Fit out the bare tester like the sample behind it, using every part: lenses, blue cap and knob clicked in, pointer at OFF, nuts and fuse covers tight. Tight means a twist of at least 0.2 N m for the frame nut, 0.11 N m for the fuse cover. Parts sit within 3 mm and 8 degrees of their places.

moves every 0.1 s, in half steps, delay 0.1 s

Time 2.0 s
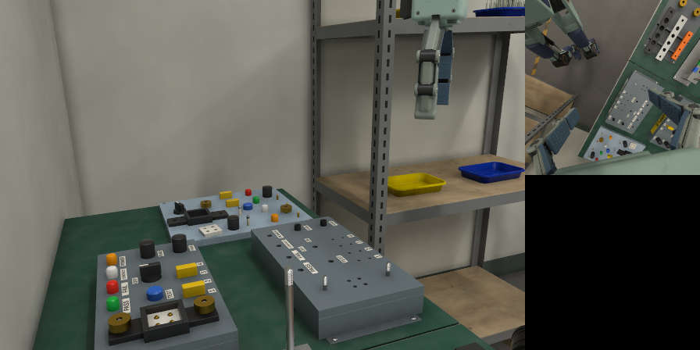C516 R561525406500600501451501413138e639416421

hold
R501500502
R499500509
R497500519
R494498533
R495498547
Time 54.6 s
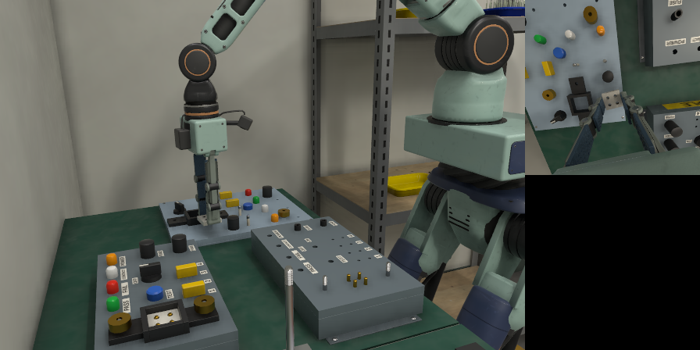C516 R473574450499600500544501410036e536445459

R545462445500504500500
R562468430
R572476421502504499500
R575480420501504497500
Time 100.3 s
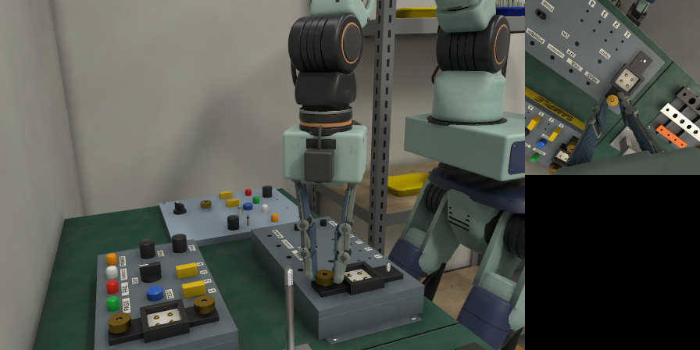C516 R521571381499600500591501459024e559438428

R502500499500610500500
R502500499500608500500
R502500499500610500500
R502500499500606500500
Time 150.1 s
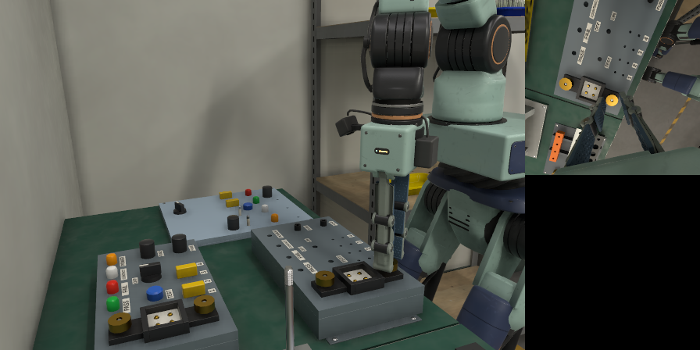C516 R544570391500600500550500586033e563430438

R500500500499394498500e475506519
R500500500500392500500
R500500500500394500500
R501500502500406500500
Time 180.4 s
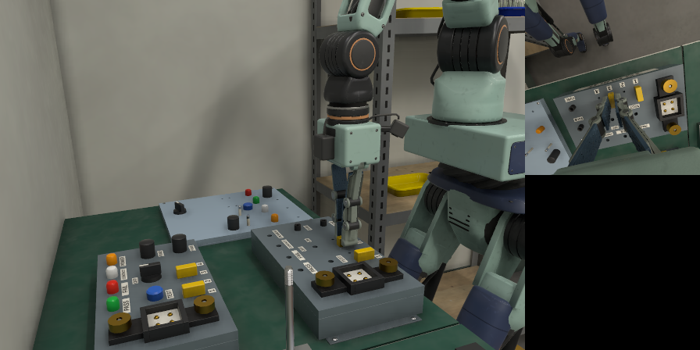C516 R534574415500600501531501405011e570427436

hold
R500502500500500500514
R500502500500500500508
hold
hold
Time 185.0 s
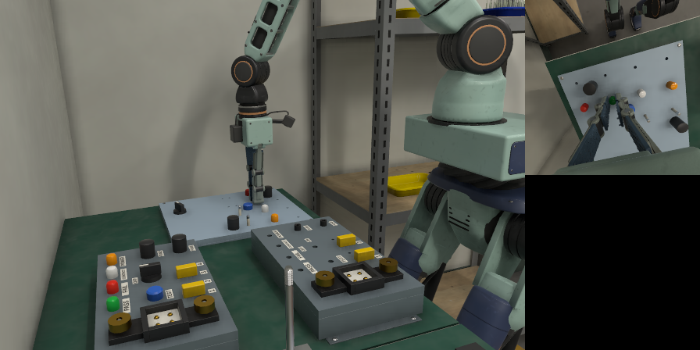C516 R495582492499600501531501405014e539439473

R500490500
R498480501
R500464500
R500456496
R505454476
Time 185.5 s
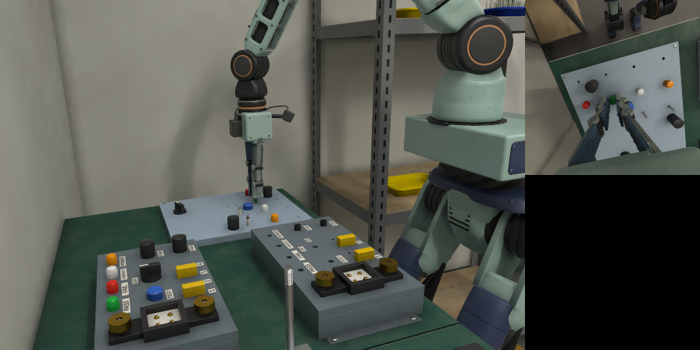C516 R495578492499600501531501405014e542437473

R511458452
R515464429
R517470413
R519478402
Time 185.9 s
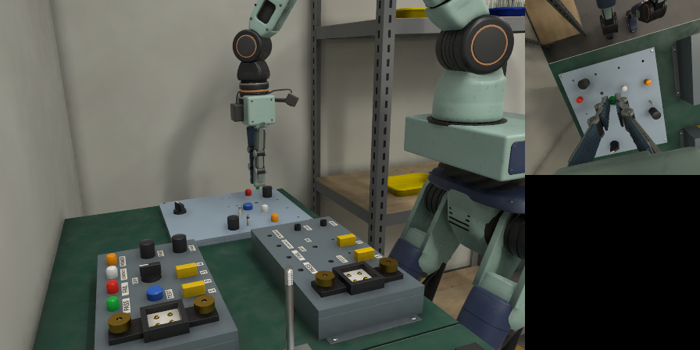C516 R497569483499600501531501405014e549431467

R522484399
R520488395
R520490395e527494450
R522492394
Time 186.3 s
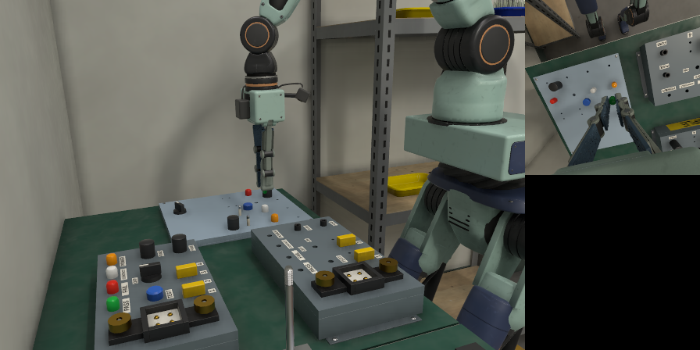C516 R501565461499600501531501405014e557427457

R522494394
R521496397
R521498392
R521500392
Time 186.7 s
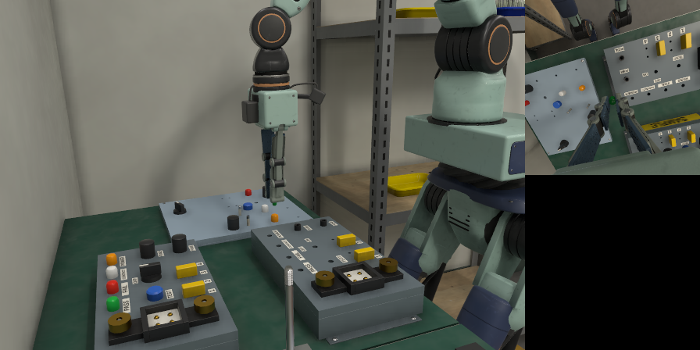C516 R506563437499600501531501405014e562427447

R519502393
R520506395
R519512397
R517518409
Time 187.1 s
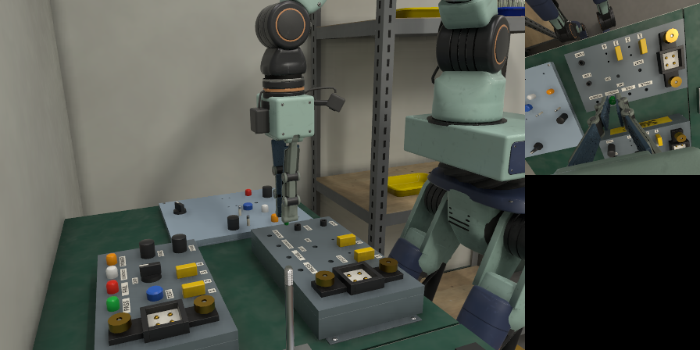C516 R510564414500600501531501405014e565430437

R515522425
R511520446
R506518467
R504516483
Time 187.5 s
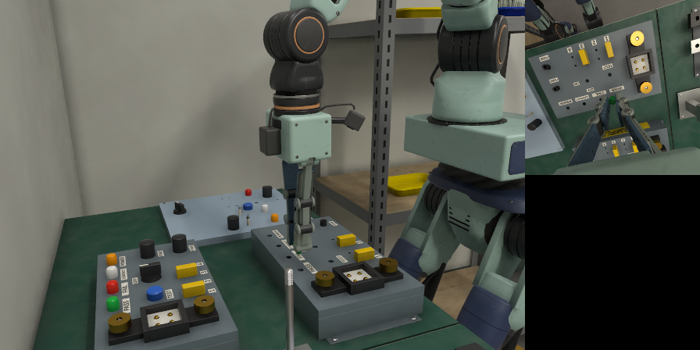C516 R513568398500600501531502405014e565435428

R501514491
R500512496
R500508500
R500504500
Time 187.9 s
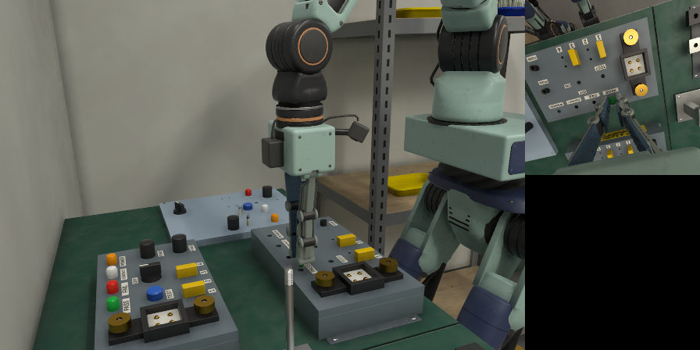C516 R514571395500600501531501405014e564437426

hold
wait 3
R498500501
R498502501
R498506501
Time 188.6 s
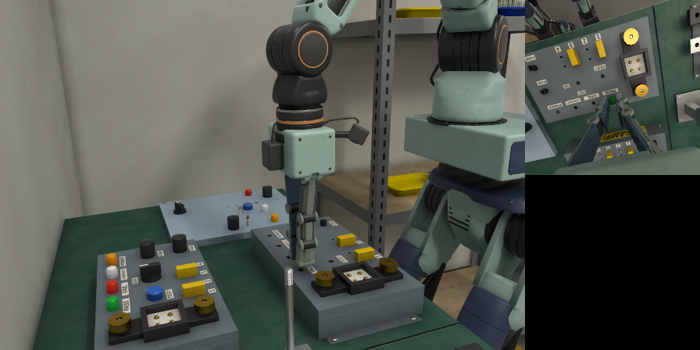C516 R514572395499600501531501405014e564437425

R498508501
R500508500
R500506500
R500504500
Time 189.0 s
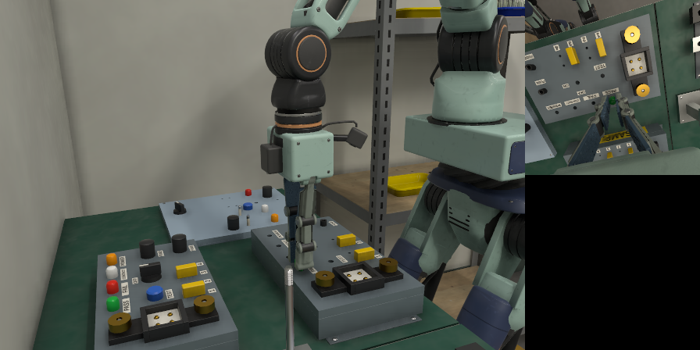C516 R513573395500600501531501405014e563438425

hold
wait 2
R500502500
R500506500
R500506500
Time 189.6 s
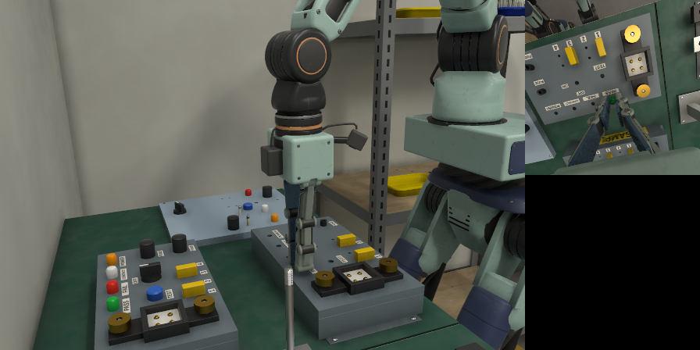C516 R513574395499600501531501405014e563438425

R500506500
R500506500
hold
R500508500
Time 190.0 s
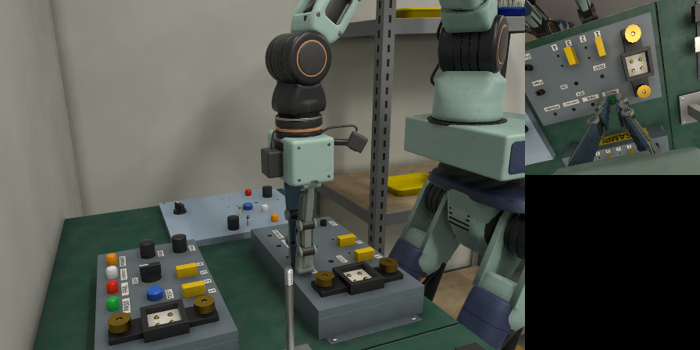C516 R513575395499600501531501405014e562438425

hold
R500504500
R499500498
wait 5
R500500500500500500514
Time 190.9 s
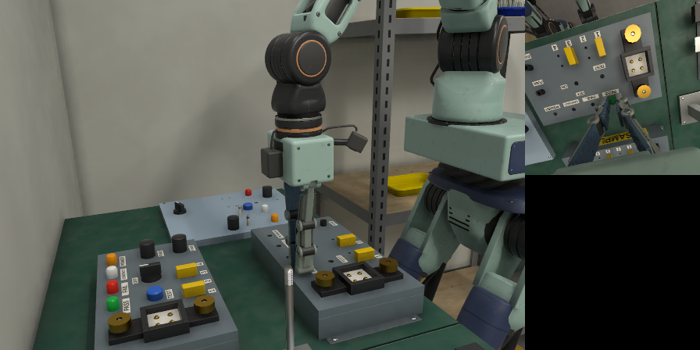C516 R513575395500600501531501405014e563438425

R499500498500500500509
hold
hold
R501500502
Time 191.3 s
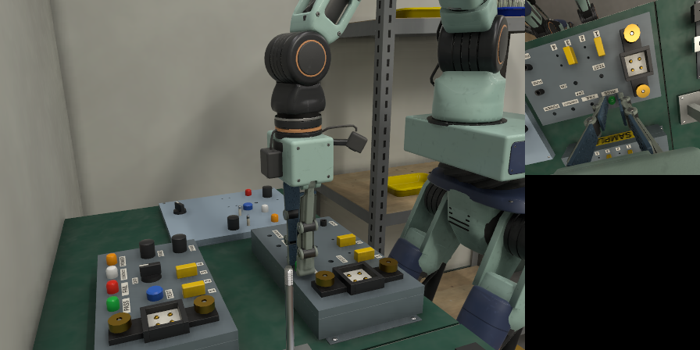C516 R513575395500600501531501405024e563438425

hold
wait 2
R500490500
R501480502
R499470503
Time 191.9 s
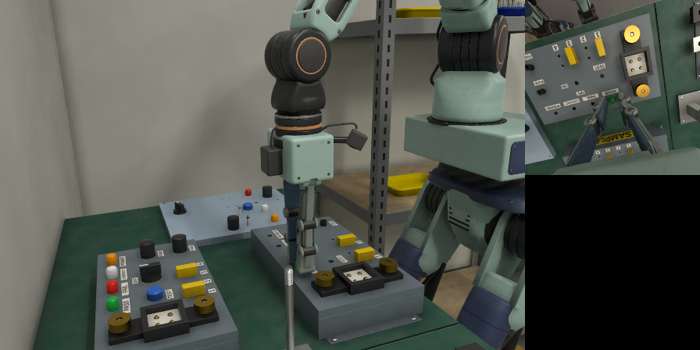C516 R513573395500600501531501405023e563438425

R497466508
R494468528
R491474553500500500504
R485480575e503478535
